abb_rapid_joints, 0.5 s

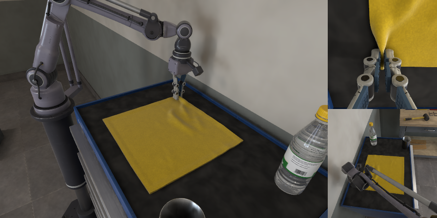R joints -9 28 110 -1 92 53, 502 79 20, -3 -2 -100, -69 -72 4, 4. Camera 584 -611 424, -16 81 -56, 98 20 2
MoveAbsJ [-9.4,27.7,110.2,-1.1,91.7,53.2], vmax, fine, tool0;
g_MoveTo 4.5;

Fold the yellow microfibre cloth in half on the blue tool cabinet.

MoveAbsJ [-7.7,23.2,107.5,0.7,89.6,51.5], vmax, fine, tool0;
g_MoveTo 0.0;
